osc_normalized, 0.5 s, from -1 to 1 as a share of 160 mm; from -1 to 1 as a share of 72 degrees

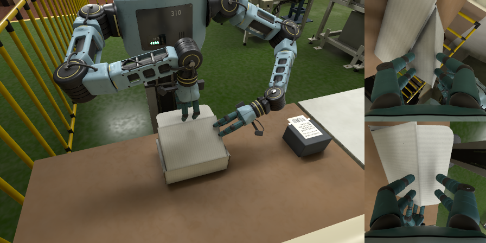R 357 5 207, -11 0 -99, -99 -1 11, 40, tips 18 -28 131, 19 28 131, -19 28 131, -19 -28 131. L 400 117 124, 2 -91 -42, 54 -34 77, 40, tips 18 28 131, 19 -27 131, -19 -28 131, -19 28 131. Base. Camera 882 -137 696, -69 16 -70, 26 96 -3

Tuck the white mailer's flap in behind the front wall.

[-0.004, -0.008, -0.150, 0.000, -0.009, 0.000, -0.25, 0.000, -0.094, 0.000, 0.000, 0.091, 0.000, 0.000, 0.090, -0.002, 0.000, -0.094, -0.002, 0.000, 0.000, 0.000, 0.000, 0.000, 0.000, 0.29, 0.000, 0.000, 0.000, 0.000, 0.000, 0.000, 0.000, 0.000, 0.000, 0.000, 0.006, -0.004, 0.000, 0.000, 0.000]
